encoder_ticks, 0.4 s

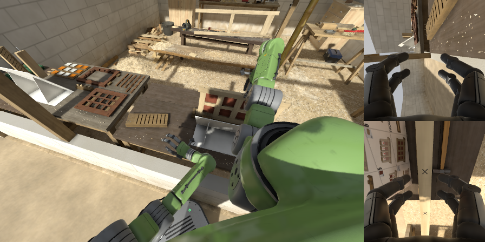R joints 50 58 31 19 129 138 120, 480 -665 1043, 1 1 -100, 75 -67 0, 50, tips 18 -33 146, 18 33 146, -18 33 147, -18 -33 146. L joints -68 27 -8 68 62 120 -126, 466 -119 887, 85 48 -22, -19 -10 -98, 58, tips 18 37 146, 18 -37 146, -18 -37 146, -18 37 146. Torso joints 706. Base. Head -26 52. Camera 100 -36 1548, 56 -27 -78, -43 -90 0
2613,2706,2403,2263,3510,3613,3415,50,18,-33,146,18,33,146,-18,33,147,-18,-33,146,1269,2356,1956,2817,2757,3409,618,58,18,37,146,18,-37,146,-18,-37,146,-18,37,146,706,0,0,2048,1755,2635

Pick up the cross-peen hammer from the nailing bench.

2528,2455,2713,2323,3464,3685,3325,50,18,-33,146,18,34,146,-18,34,146,-18,-33,146,1269,2358,1954,2810,2760,3407,625,58,18,37,146,18,-37,146,-18,-37,146,-18,38,146,709,0,0,2048,1754,2635
